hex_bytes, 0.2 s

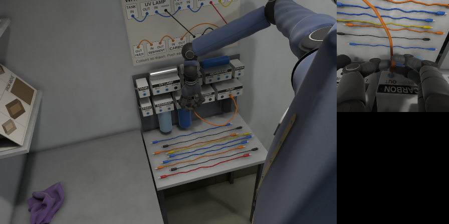R 45 951 1261, -2 100 7, -97 0 -25, 2, tips 0 -15 158, 15 7 160, -15 12 160. Base. Camera 1883, -6 61 79, 100 9 0

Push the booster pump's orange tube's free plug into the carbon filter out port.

7DA80080B800800800FFF800800800800800800800800800800800800
